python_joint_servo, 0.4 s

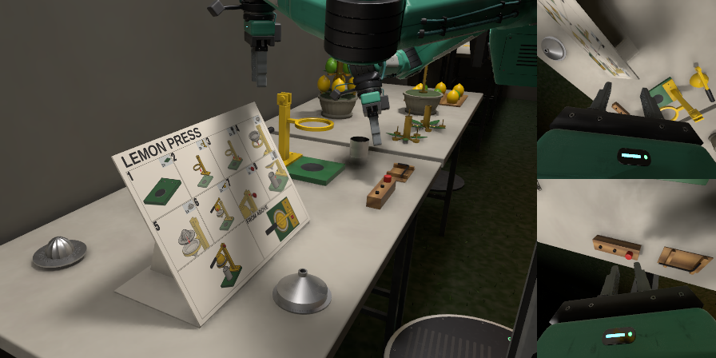R joints 53 20 -80 110 -105 83 72, 373 55 131, -30 28 -91, 16 -93 -34, 28. L joints 76 55 -69 102 84 -101 80, 587 329 322, 0 0 -100, 57 -82 0, 54. Torso joints 801. Base. Camera 158 1221 500, 38 -84 -39, -91 -41 0
right.servo_j([0.925, 0.353, -1.391, 1.917, -1.824, 1.444, 1.249])
right.gripper.move(0.028)
left.servo_j([1.334, 0.961, -1.198, 1.774, 1.469, -1.767, 1.388])
left.gripper.move(0.054)
torso.move(0.801)
base.move(0.000, 0.000, 0.000)

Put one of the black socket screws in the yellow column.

right.servo_j([0.830, 0.276, -1.353, 1.854, -1.860, 1.435, 1.826])
left.servo_j([1.333, 0.964, -1.197, 1.776, 1.470, -1.766, 1.387])
